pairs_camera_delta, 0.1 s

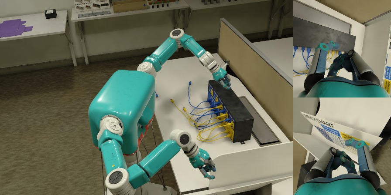R 274 312 1243, 66 71 26, -69 43 59, 0, tips 0 18 96, 19 0 123, 0 -16 67, -18 0 123. L 482 -68 1759, 66 70 26, 68 -42 -60, 0, tips 0 -18 96, 18 0 123, 0 16 67, -18 0 123. Base. Camera 2014, -7 -81 -58

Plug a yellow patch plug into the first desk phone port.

R: position x=+1 y=+0 z=+1 thumb thumb_x=+0 thumb_y=+6 thumb_z=-10 index index_x=+0 index_y=+0 index_z=+0 middle middle_x=+0 middle_y=+0 middle_z=+9 ring ring_x=+0 ring_y=+0 ring_z=+0 | L: position x=+1 y=+0 z=+1 thumb thumb_x=+0 thumb_y=-5 thumb_z=-10 index index_x=+0 index_y=+0 index_z=+0 middle middle_x=+0 middle_y=+0 middle_z=+8 ring ring_x=+1 ring_y=+0 ring_z=+0 | base forward=+4 left=-5 turn_left=+6.7
